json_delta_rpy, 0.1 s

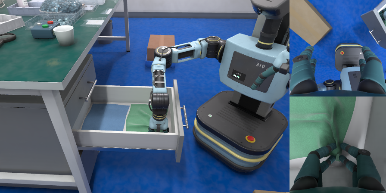R 539 -162 327, 0 0 -100, -67 74 0, 7, tips 18 -9 131, 19 13 131, -19 10 131, -19 -13 130. L 386 183 699, 0 0 -100, 0 -100 0, 112, tips 19 66 131, 19 -66 131, -19 -66 131, -19 66 131. Camera 1017 280 1059, -53 -59 -60, -74 67 0

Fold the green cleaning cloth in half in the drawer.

{"right": {"grip": 0.00, "thumb": {"thumb_x": 0.0, "thumb_y": 1.3, "thumb_z": -0.1}, "index": {"index_x": 0.0, "index_y": -0.9, "index_z": -0.2}, "middle": {"middle_x": 0.0, "middle_y": -1.2, "middle_z": 0.0}, "ring": {"ring_x": 0.0, "ring_y": 1.4, "ring_z": -0.5}}}
